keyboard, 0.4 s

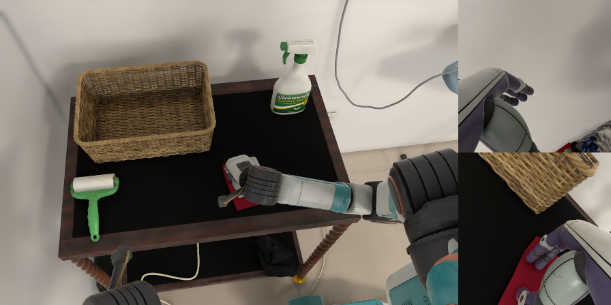R 42 927 437, 0 100 -1, -32 1 95, 36, tips 15 22 122, 24 73 123, 6 72 123, -8 31 78, -18 32 70. L -216 669 54, 0 100 0, 99 0 14, 93, tips 15 10 122, 21 -103 119, 4 -105 123, -13 -106 119, -28 -102 98. Camera 943, 2 87 50, 100 -3 0

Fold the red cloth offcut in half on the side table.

R> f1 x36 thumb 3 29 -11 index -2 -16 -3 middle -1 -15 -5 ring 0 -1 -4 little 2 -1 -6 L> a1
